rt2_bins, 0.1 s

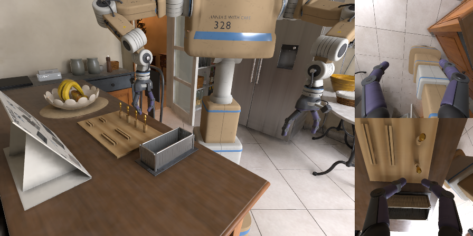R 198 -409 134, 0 0 -100, -68 73 0, 33, tips 0 -25 146, 0 24 147. L 398 203 131, 0 0 -100, 13 -99 0, 113, tips 0 65 146, 0 -65 147. Base. Camera 1036 -315 481, -91 6 -42, 6 100 3

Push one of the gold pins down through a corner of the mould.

0 124 128 126 128 128 128 190 128 128 128 128 128 128 128 128 128 128 128 128 27 128 128 128 128 128 128 128 128 128
